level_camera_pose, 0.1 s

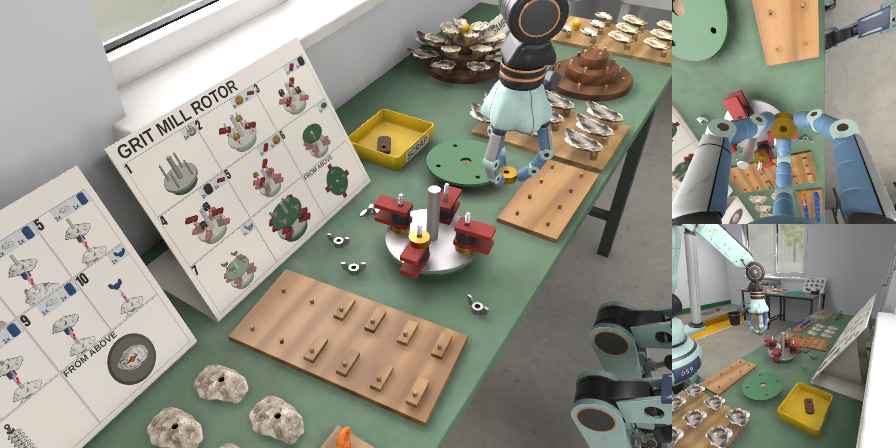R 229 547 753, 0 100 0, 25 0 -97, 25, tips 0 -21 146, 18 10 146, -18 10 146. Base. Camera 1441, -4 65 76, 100 6 0
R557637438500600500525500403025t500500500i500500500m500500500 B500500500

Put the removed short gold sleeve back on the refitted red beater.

R548637442500600500491500400011t500509497i488493494m512493494
